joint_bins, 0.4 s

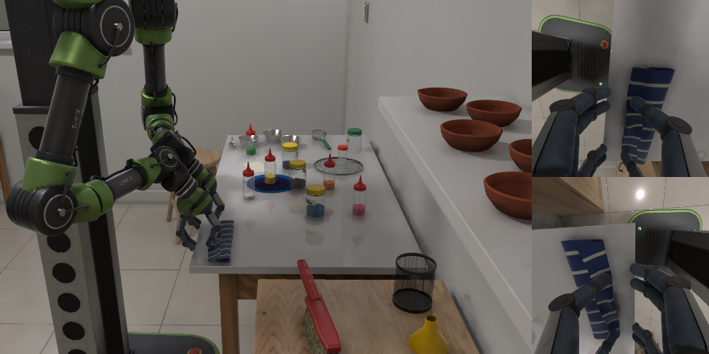R joints -63 -36 128 -39 -70 -115, 238 -76 31, 7 1 -100, -99 -8 -7, 26, tips 0 -22 146, 12 21 147, -12 21 147. L joints -71 -29 125 -43 -84 -104, 230 44 33, 7 1 -100, 99 8 7, 26, tips 0 22 146, 12 -21 146, -12 -21 147. Torso joints 618. Base. Camera 507 -1347 728, -7 93 -37, 100 7 -1

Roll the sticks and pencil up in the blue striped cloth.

143 133 129 152 122 106 53 128 128 128 128 128 128 128 128 128 140 131 130 148 126 113 54 128 128 128 128 128 128 128 128 128 128 128 128 128
